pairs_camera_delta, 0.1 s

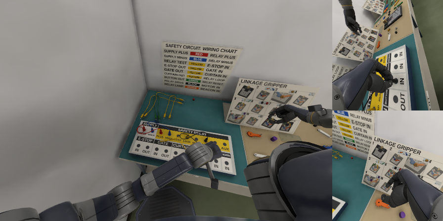R 555 44 629, -41 50 76, 20 -77 61, 12, tips 15 28 125, 15 66 125, 6 44 74, -10 40 66, -21 40 59. L 210 235 608, -5 48 87, -95 25 -19, 0, tips 15 -39 124, 24 -53 125, 6 -56 126, -10 -40 66, -21 -39 59. Base. Head -11 52. Camera 707, 0 -62 -78

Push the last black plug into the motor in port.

R: position x=+0 y=+0 z=+1 grip=+1 thumb thumb_x=+0 thumb_y=+0 thumb_z=+0 index index_x=+0 index_y=+0 index_z=+0 middle middle_x=+0 middle_y=+0 middle_z=+0 ring ring_x=+0 ring_y=+0 ring_z=+0 little little_x=+0 little_y=+0 little_z=+0 | L: position x=-2 y=+7 z=+8 rotation rx=-0.2 ry=-0.2 rz=+0.2 grip=-1 thumb thumb_x=+2 thumb_y=-15 thumb_z=-5 index index_x=-2 index_y=+7 index_z=-2 middle middle_x=-1 middle_y=+10 middle_z=-3 ring ring_x=+0 ring_y=+0 ring_z=-3 little little_x=+1 little_y=+0 little_z=-3 | base forward=+0 left=+0 turn_left=+0.0 | head pan=+0.1 tilt=+0.0
